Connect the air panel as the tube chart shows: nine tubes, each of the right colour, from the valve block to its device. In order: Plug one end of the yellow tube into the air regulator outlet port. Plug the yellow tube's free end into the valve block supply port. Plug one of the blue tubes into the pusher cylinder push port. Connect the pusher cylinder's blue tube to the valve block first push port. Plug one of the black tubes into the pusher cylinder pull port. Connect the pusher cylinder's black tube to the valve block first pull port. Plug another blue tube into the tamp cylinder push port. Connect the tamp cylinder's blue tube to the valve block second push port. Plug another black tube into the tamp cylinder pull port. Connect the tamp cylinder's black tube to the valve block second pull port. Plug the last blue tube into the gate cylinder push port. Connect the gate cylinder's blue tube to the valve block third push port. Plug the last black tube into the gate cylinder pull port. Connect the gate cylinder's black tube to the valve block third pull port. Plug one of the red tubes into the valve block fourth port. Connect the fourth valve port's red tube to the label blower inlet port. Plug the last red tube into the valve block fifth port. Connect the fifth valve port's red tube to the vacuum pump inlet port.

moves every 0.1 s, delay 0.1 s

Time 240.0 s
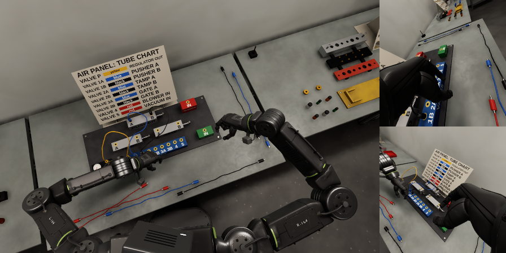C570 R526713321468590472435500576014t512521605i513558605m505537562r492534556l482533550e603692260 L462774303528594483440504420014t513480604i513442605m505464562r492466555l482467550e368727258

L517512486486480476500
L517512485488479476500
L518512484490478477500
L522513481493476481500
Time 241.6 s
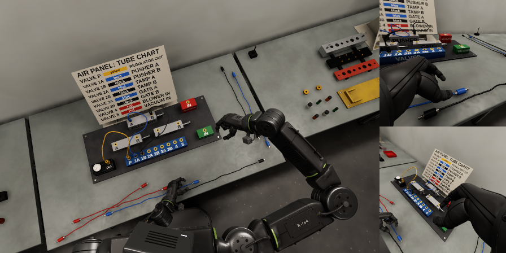C570 R526713321468590472435500576014t512521605i513558605m505537562r492534556l482533550e603692261 L492794285566571526533503406014t513479604i513442605m505464563r492466555l482467550e411767205

hold
L505502501t500498500
L515506505t500494499i500504499m500500499l500500499
L523512509t500497500i500501500m499500500
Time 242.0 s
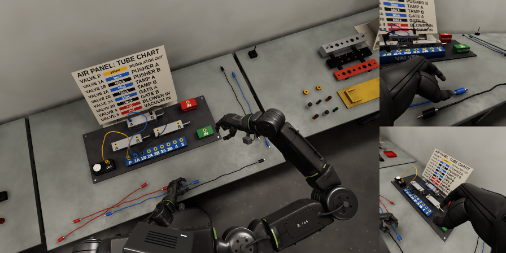C570 R526713321467590473435500576014t512521605i513558605m505537562r492534556l482533550e603692260 L493794286566571526533503406012t513478604i513443605m505464562r492466555l482467550e413768206

L528517509500499501500t500497500i500502500m499500500
L524521508t501493498i501506499m500500499r500500499l500500499
L517522505t500501500i500499500m501500500r500500501l500500501
L508521502t500495499i500504499m500500499r500500499l500499500e510502505
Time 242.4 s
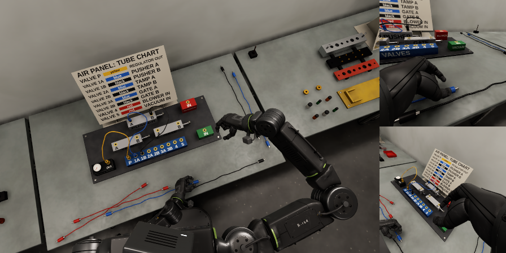C570 R526713321467590472435500576014t512521605i513558605m505537562r492534556l482533550e603692260 L502801289565571526534504406004t513472603i513447604m505464562r492466555l482467549e422769208

L503517500t499504501i499498501m500500501r500500501l500500501e504501504
L500512499t500498500i500502500
Lt500504501i500498501
L499503499
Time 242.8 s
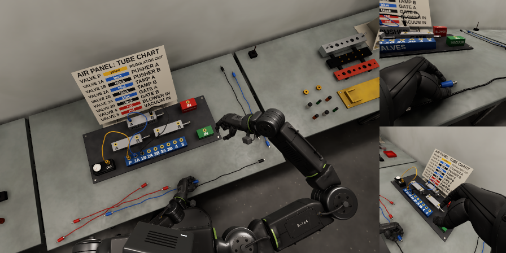C570 R526713321468590472435500576014t512521605i513558605m505537562r492534556l482533550e603692261 L503805289565571526534504406006t514473604i513446605m505464562r492466555l482467550e423770209

Lt498504501
Lt498498501i500504500
hold
Lt498497500i500505500
Lt498499500i500501500
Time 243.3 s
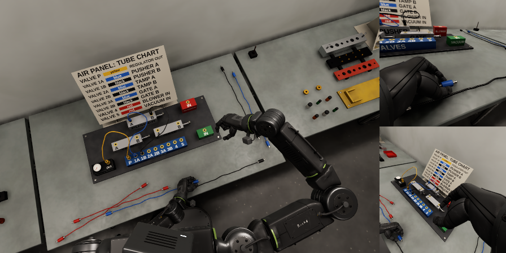C570 R526713321467590473435500576014t512521605i513558605m505537562r492534556l482533550e603692260 L503806289565571526534504406005t515472605i513447606m505464562r492466556l482467550e423770209

Lt498494498i501507498m500500499r500500499l500500499
Lt499488496i502512496m500500497r500500497l501500498
Lt499485494i502515494
Lm500500497l501500498
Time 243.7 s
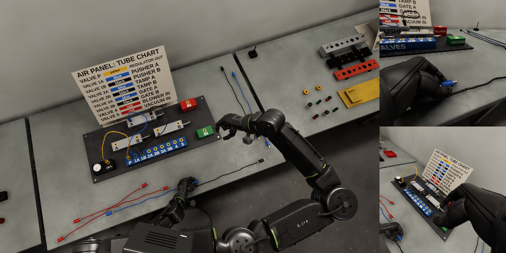C570 R526713321467590472435500576014t512521605i513558605m505537562r492534556l482533550e603692260 L503806289565571526534504406002t515471604i514448605m505464561r492466554l482467549e423770209

Lt499485495i502515495m500500497r500500498l501500498
Lt499486495i502514495r500500498
L499502499m500500497r500500498l500500498
L499502499
Lm500500497r500500498l500500498
